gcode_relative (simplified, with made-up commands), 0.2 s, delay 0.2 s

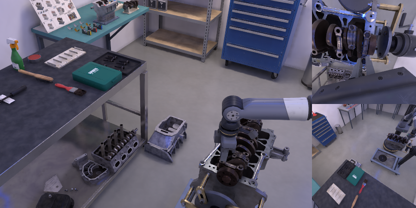R 629 188 1028, -1 -1 -100, -42 91 0, 13. Base. Camera 480 1026 1864, 37 -71 -60, -88 -48 2

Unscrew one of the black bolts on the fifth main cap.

G91 G1 X0.0 Y0.0 Z0.0 A-0.1 B-0.1 C22.8 S0.0
